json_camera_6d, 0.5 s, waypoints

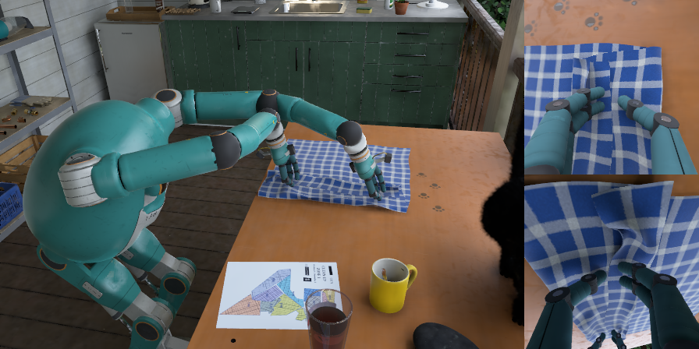R 98 18 1482, 35 78 53, 25 -62 75, 16, tips 0 -16 144, 12 17 146, -12 18 147. L 358 56 1393, 48 74 48, -25 64 -73, 17, tips 0 17 144, 12 -18 146, -12 -17 147. Camera 783, -4 -86 -50
{"right": {"position": [0.098, 0.018, 1.482], "rotation": [-0.904, 0.130, 0.408, 0.248, -0.618, 0.746], "gripper": 0.016, "thumb": [0.000, -0.016, 0.144], "index": [0.012, 0.017, 0.146], "middle": [-0.012, 0.018, 0.147]}, "left": {"position": [0.358, 0.056, 1.393], "rotation": [0.841, -0.231, -0.490, -0.251, 0.636, -0.730], "gripper": 0.017, "thumb": [0.000, 0.017, 0.144], "index": [0.012, -0.018, 0.146], "middle": [-0.012, -0.017, 0.147]}}

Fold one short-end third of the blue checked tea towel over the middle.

{"right": {"position": [0.087, 0.045, 1.443], "rotation": [-0.905, 0.126, 0.406, 0.249, -0.616, 0.748], "gripper": 0.029, "thumb": [0.000, -0.026, 0.147], "index": [0.012, 0.021, 0.147], "middle": [-0.012, 0.019, 0.147]}, "left": {"position": [0.346, 0.083, 1.355], "rotation": [0.841, -0.226, -0.491, -0.255, 0.635, -0.729], "gripper": 0.027, "thumb": [0.000, 0.025, 0.147], "index": [0.012, -0.018, 0.147], "middle": [-0.012, -0.021, 0.148]}}
